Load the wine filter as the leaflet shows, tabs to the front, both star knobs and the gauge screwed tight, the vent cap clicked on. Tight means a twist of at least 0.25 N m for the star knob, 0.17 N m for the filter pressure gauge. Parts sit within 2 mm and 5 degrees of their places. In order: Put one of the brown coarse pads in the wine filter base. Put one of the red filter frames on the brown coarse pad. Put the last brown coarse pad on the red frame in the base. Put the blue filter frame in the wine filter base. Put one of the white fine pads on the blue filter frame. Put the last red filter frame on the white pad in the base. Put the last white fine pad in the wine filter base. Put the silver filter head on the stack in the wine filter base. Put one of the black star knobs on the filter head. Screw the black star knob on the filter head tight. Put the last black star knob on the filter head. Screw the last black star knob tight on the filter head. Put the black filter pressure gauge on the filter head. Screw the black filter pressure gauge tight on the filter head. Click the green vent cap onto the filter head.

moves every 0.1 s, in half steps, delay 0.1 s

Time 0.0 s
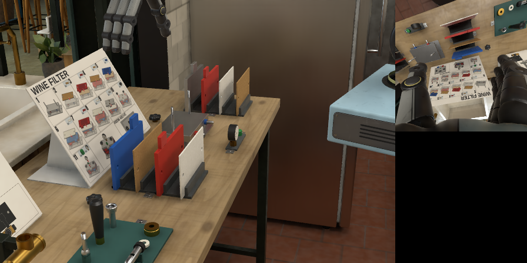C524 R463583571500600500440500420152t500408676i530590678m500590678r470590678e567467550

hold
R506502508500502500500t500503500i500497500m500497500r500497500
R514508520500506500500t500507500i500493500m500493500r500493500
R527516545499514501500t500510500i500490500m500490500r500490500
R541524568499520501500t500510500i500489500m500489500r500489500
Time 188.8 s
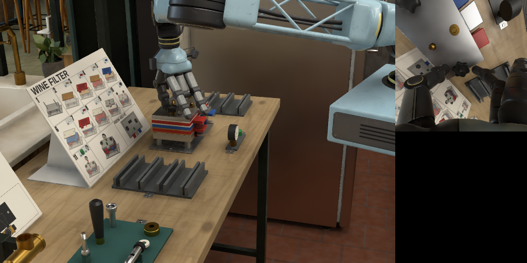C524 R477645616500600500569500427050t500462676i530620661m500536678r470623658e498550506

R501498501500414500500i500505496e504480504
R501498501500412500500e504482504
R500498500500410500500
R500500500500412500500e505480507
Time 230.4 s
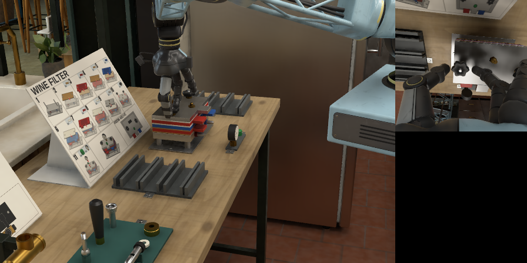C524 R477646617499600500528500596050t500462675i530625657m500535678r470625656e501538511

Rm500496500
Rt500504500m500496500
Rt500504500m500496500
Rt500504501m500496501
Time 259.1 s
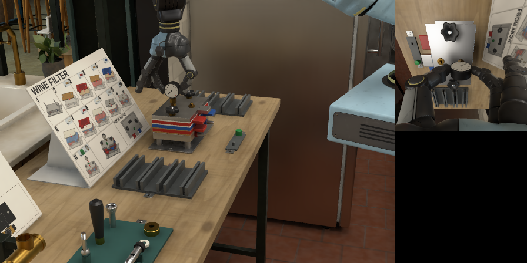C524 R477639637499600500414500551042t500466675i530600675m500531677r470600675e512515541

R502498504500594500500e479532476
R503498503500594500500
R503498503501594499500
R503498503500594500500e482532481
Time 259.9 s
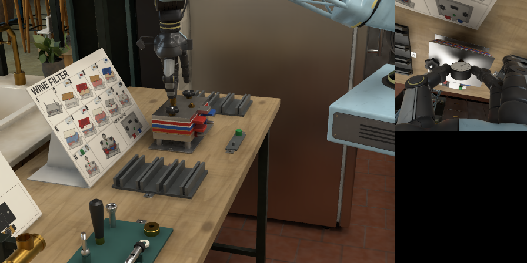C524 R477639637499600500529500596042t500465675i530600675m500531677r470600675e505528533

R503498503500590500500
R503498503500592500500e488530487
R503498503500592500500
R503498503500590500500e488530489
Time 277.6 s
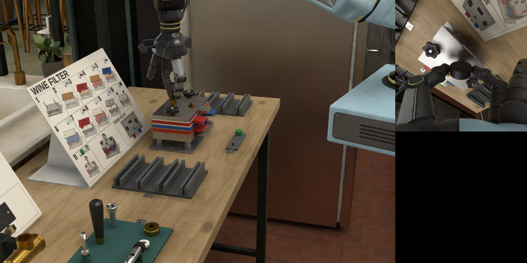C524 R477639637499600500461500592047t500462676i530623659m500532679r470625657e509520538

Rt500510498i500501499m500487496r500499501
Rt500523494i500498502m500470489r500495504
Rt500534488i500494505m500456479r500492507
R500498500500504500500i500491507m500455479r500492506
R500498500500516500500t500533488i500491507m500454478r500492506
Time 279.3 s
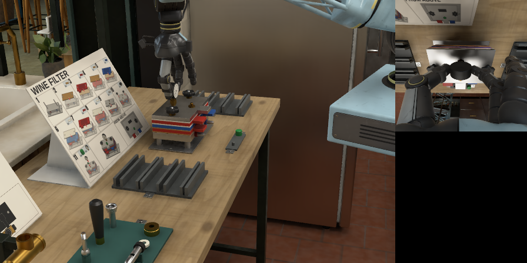C524 R478640637499600500536501593042t500465675i530601673m500530678r470597676e505527534

Ri500495502
hold
Ri500495502
Rt500528491m500460483
Rt500512497i500501500m500482495
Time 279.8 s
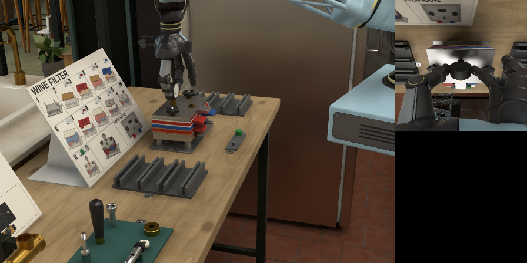C524 R478640637499600500536500593042t500465676i530596676m500531678r470594676e505526534

Rt500499500i500502499m500500501
Rm500501500
R499498501
Rt500500499m500501499
Rt500499500i500502499m500502500r500502499
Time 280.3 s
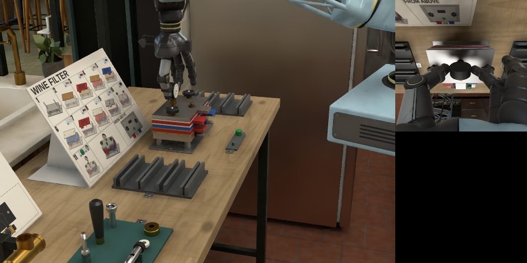C524 R477639637499600500537501593047t500462676i530598675m500533678r470594676e505527534

Rt500495500i500508496m500507500r500509496
Rt500491500i500515492m500510500r500519490
Rt500491500i500516490r500518490
Rt500496500i500516489m500505500r500516489
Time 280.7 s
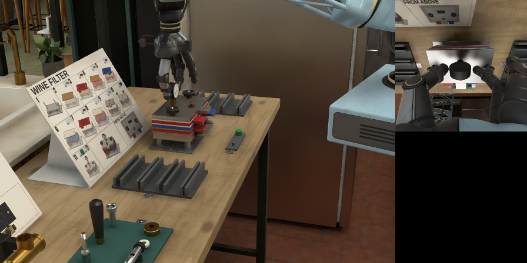C524 R477639637499600500538501593062t500455676i530611668m500541678r470610668e505527534

Ri500513490r500513490
Rt500501500r500510492
R501488501i500505496
R503474500t500501500r500504497e504490493
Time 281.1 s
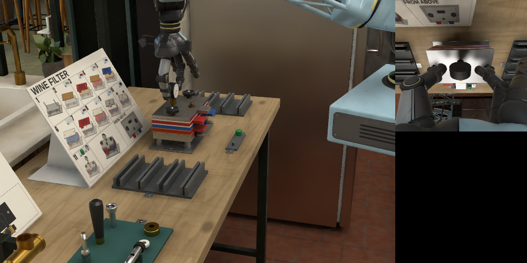C524 R477639637499600500538501593065t500454676i530623658m500542678r470622659e505526534

R513456498500502500500i500501499e509478487
R526450491500504500500e514468481
R553458486500506500500e518460476
R577480480500508500500i500503497e518462473
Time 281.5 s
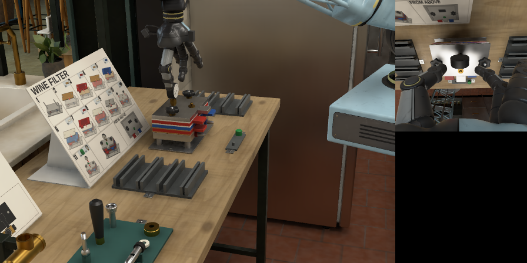C524 R483630636499600500540500592065t500455676i530622660m500542678r470625657e508520530

R592502478500510500500e516468479
R597518479500512500500e513476485
R597532487500512497500e508488500
R595544496500512497500e502500513
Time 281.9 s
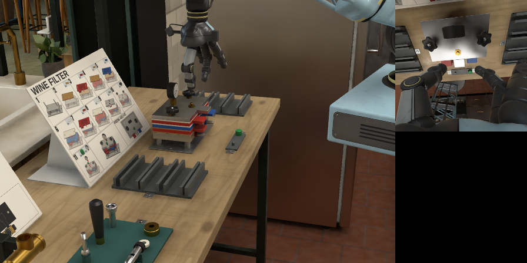C524 R502633632498600500547500588064t500455676i530622659m500542678r470625657e511515527

R592552502499512499500e497506524
R591556503499512499500e495510530
R584556502501512499500e495512533
R577556501501512499500e493516532
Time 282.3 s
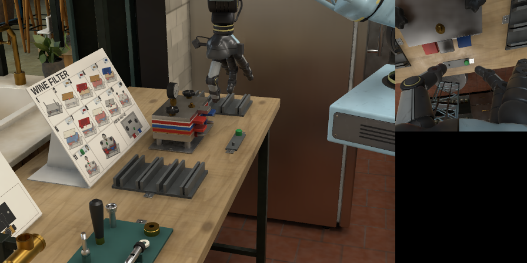C524 R520644632499600500554501584064t500455676i530622659m500542678r470625657e510516533

R554558500500510500500e489524530
R534562501500510500500
R513562501500510500500
R506558500501510499500
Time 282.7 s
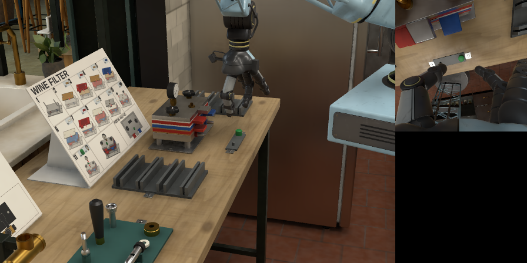C524 R528656633499600500561501580064t500455676i530622659m500542678r470625657e508522540

R500546497e487534512
R499532499e489526506
R500516500500500500500
hold
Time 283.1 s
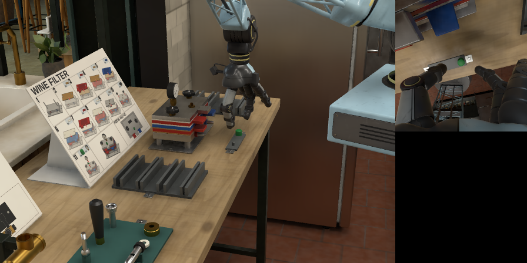C524 R528664632499600500562500578064t500455676i530622659m500542678r470625657e506527542

hold
R500500500
hold
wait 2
R500510500t500503500i500502498m500497500
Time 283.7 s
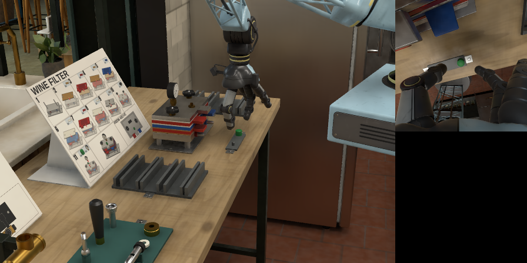C524 R528664633499600500562500578064t500455676i530622659m500542678r470625657e506527542

R499522499t500506500m500494500
R497532500t500510500m500490500
R497534500t500511500i500503497m500489500
R500530500t500503499i500503497m500495499e490526505
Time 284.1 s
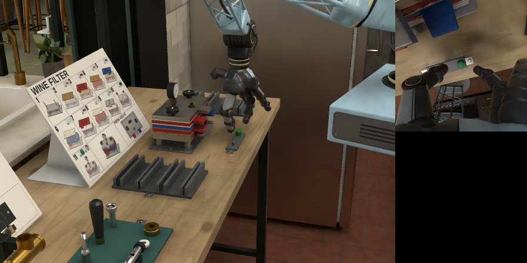C524 R528668632499600500563500578052t500461676i530621660m500536678r470625657e505530544

R500522500t500513497i500501499m500481495r500495504e492520500
Rt500502500i500504497m500498500r500501500e496510499
Rt500504501m500499501r500501499
Rt500505499i500503497m500494499r500501500
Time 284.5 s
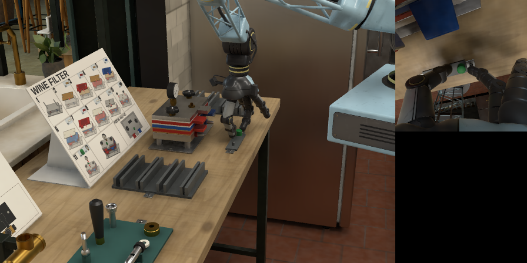C524 R527672632499600500562500578032t500469675i530622660m500524676r470623658e504533544

R500500500t500516496i500497502m500477492r500494505
Rt500501500i500501499m500499500r500501500
Rt500499502m500506503
Rt500501501i500502498m500500502r500503498
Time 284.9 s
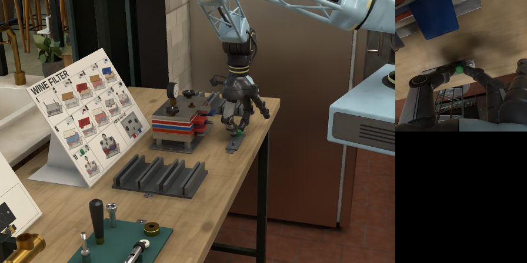C524 R527672632499600500562500578019t500475674i530622659m500517675r470622659e504533544

Rt500514496i500495504m500478492r500496504
Rt500526489i500493506m500461480r500493506
Rt500500501i500502499m500502501r500501499
Rt500511496i500500501m500487495r500501499
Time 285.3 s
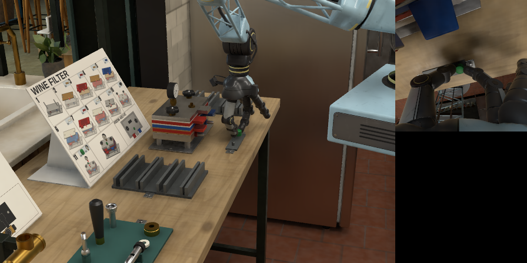C524 R527672632499600500562500578014t500477674i530619661m500514675r470619662e504533544

Rt500522491i500495504m500472486r500497502
Rt500528487m500462478r500492506
Ri500492506
Rt500528487i500492506m500462478r500492506
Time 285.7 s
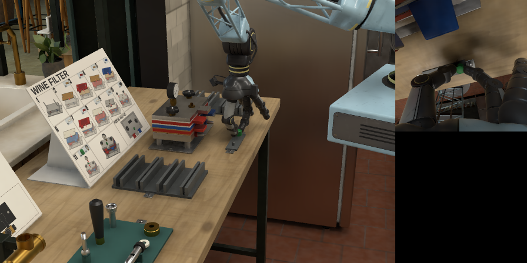C524 R527672632499600500563500578013t500478674i530616664m500514675r470616664e504533544

Ri500492505r500492505
Ri500492505r500492505
Ri500494504r500492505
R500498500i500493504r500492505
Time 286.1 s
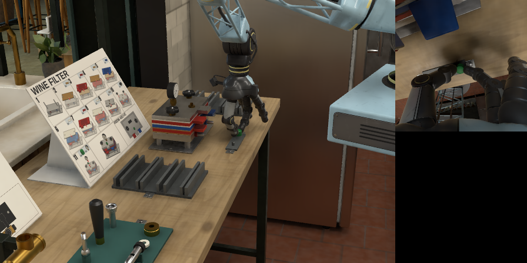C524 R527672632499600500563500578013t500478674i530607671m500515675r470607670e504533544

R500490500r500492505
R500478500i500497502r500493503
R500456500i500497501r500496502
R496434499
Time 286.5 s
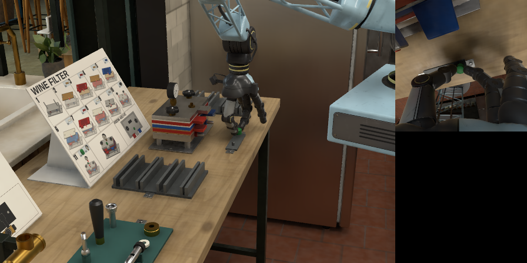C524 R527669632499600500563500578013t500478674i530602674m500515675r470598675e505529543

R487414499i500499500r500497501e516454464
R477406498500500497500i500497501
R457410500
R436420499e510472458
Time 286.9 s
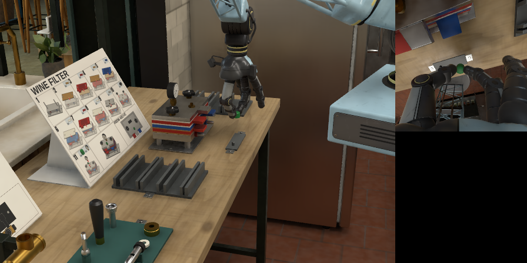C524 R524652632500600501563500578013t500478674i530598675m500515675r470595676e509520535

R419438498i500497501e502490462
R408454498e497502468
R404472500e492514479
R407488503e488522489
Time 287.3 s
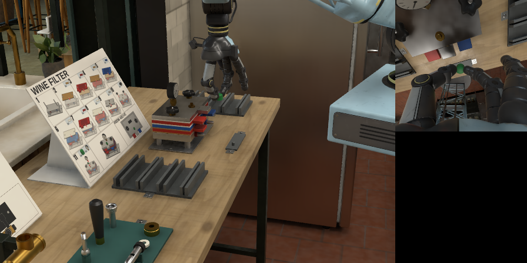C524 R508640632500600501563499578013t500478674i530595676m500515675r470594676e508519528

R421504502e487526499
R438514504e487526502
R463514502e492518506
R482514502e495512506
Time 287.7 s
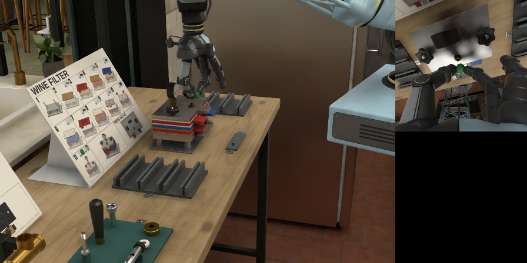C524 R493641632501600500562499578013t500478674i530594676m500515675r470594676e506525528

Re497504503
R499504501500500503500
R500500500
hold
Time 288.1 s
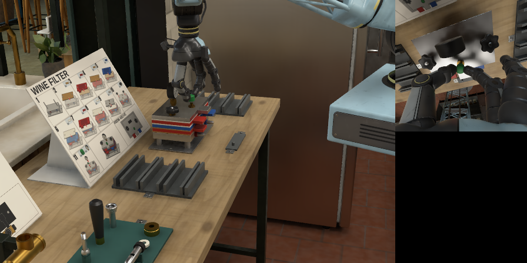C524 R491642632500600500562500578013t500478674i530594676m500515675r470594676e506525528

hold
hold
hold
R503504500
R503508500
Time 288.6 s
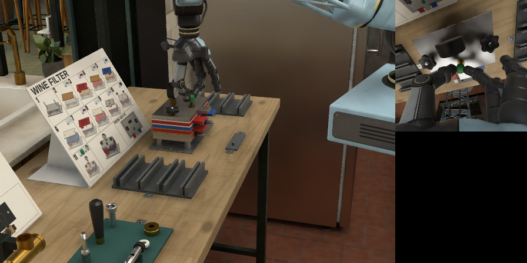C524 R491642632500600500562500578013t500478674i530594676m500515675r470594676e506525528

R501514501
R500516500
R500516500500500503500
R500512500
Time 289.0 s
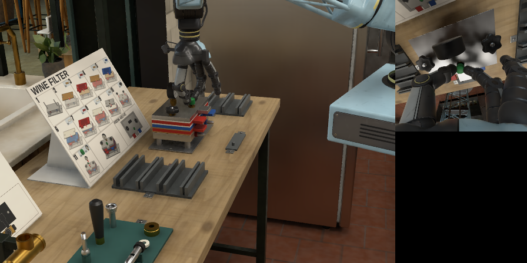C524 R491645632499600500563500578013t500478674i530594676m500515675r470594676e505526529

hold
hold
hold
R500506500
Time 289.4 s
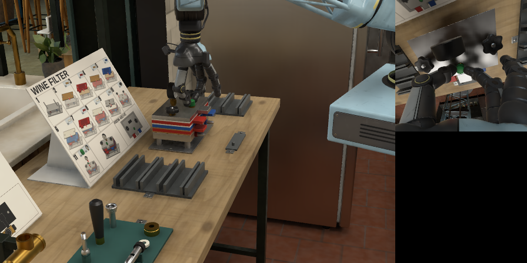C524 R492646632498600500563501578013t500478674i530594676m500515675r470594676e505526529

R500510500
R500512500
R500514500
R501514499
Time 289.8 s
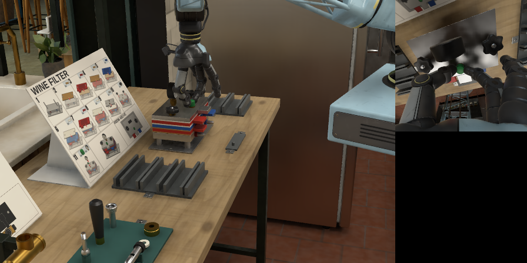C524 R491647632498600500562501578013t500479674i530594676m500515675r470594676e505526530

R501514499
hold
hold
R499508499e496512496
R499502499
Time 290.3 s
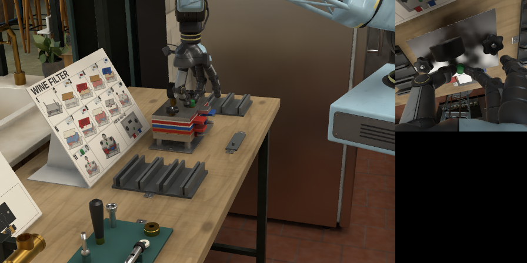C524 R492647632498600500562501578013t500479674i530594676m500515675r470594676e505526530

R501498499
R501496499
R500496500
Rt500526488m500460477
hold
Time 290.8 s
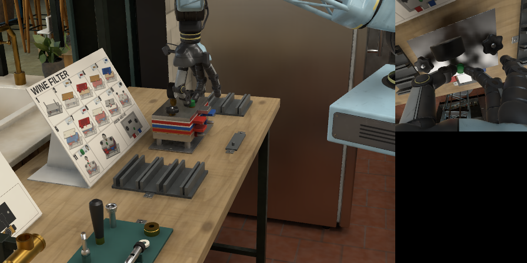C524 R491646632498600500562501578013t500479674i530594676m500515676r470594676e505526529

hold
Rt500514495m500478490
Rt500501500m500499500
Rt500499500m500501500
hold
Rt500499499m500500499
hold
Rt500495500i500502499m500504500r500502499
Rt500489501i500515492m500512501r500515492
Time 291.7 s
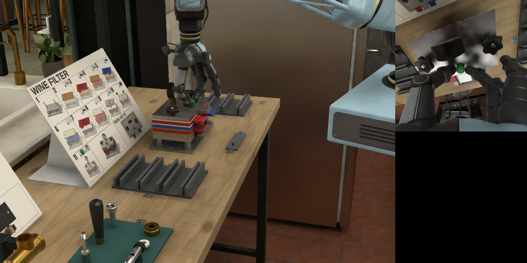C524 R491646632498600500562501578019t500476674i530595676m500518677r470594676e505526529

Ri500520489m500514501r500517491
Rt500493501i500517490m500510501r500517490
Ri500515490r500515490
Ri500512491r500513490
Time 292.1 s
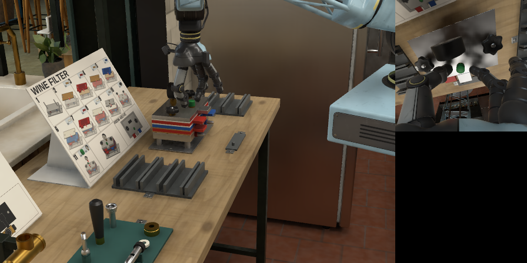C524 R491646632498600500562501578041t500467675i530613666m500531678r470612667e505526529

R501494499r500510492
R501486499i500505496r500506495
R503468500500500497500
R506448500
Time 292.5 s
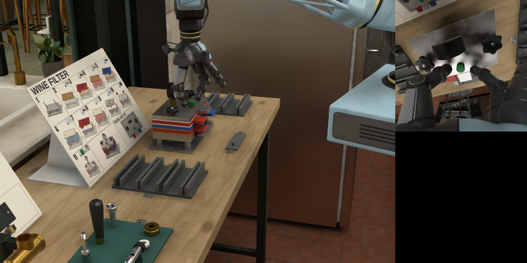C524 R492644632499600500563501578041t500467675i530624658m500531678r470624658e506525528

R514430496i500501499e517464483
R529418491e523454477
R547414486e531444474
R563418481i500502498e537438471
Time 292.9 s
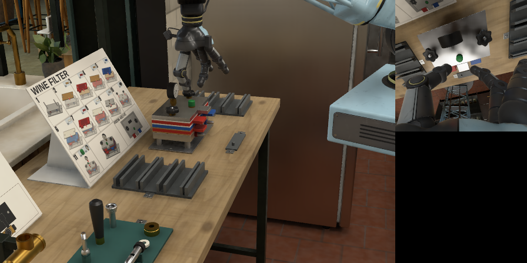C524 R496629631499600501562500578041t500467675i530623658m500531678r470625657e511515524

R574426477e539440471
R576432474e539444471
R568446478
R551462484
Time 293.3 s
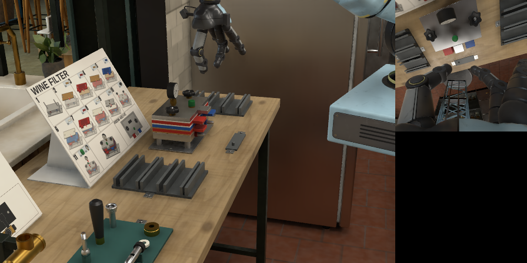C524 R510615626499600501563500578041t500467675i530623659m500531678r470625657e519503518

R529480491
R513492498
hold
hold
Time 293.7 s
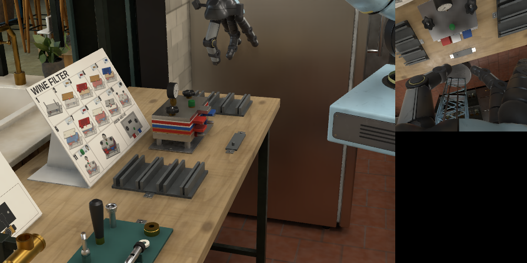C524 R516611625499600500563500578041t500467675i530623659m500531678r470625657e521500517

R500500500499500499500
hold
hold
Ri500503497
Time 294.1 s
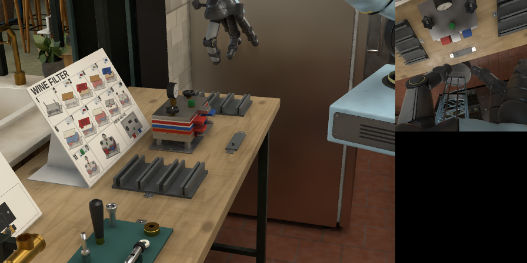C524 R516611625500600500563500578041t500467675i530623659m500531678r470625657e521501517

hold
hold
hold
hold
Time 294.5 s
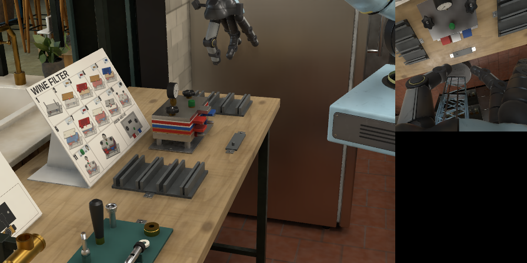C524 R516611625500600500563500578041t500467675i530622659m500531678r470625657e521501517

hold
hold
hold
hold
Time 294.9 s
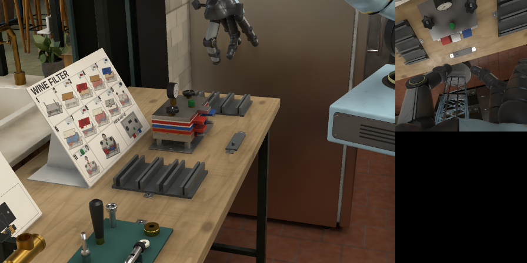C524 R516611625500600500563500578041t500467675i530622659m500531678r470625657e521501517

done
